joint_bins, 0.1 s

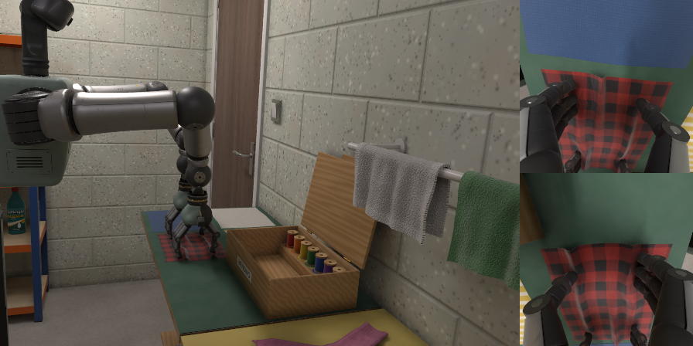R joints 100 16 -120 102 -62 4 -6, 480 -65 17, 0 0 -100, -100 0 0, 86, tips 0 -53 144, 23 52 146, 0 51 146, -23 50 146. L joints 100 22 -120 105 -62 2 -9, 481 102 17, 0 0 -100, 100 0 0, 87, tips 0 54 145, 23 -51 146, 0 -51 146, -23 -52 146. Torso joints 723. Base. Camera 205 -1332 527, 34 92 -20, 94 -33 6

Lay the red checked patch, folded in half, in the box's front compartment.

128 128 128 128 128 128 128 151 128 129 128 128 129 128 128 128 128 128 126 128 128 128 128 128 128 128 128 139 128 127 128 128 129 128 128 128 128 128 127 128 128 128 128 128
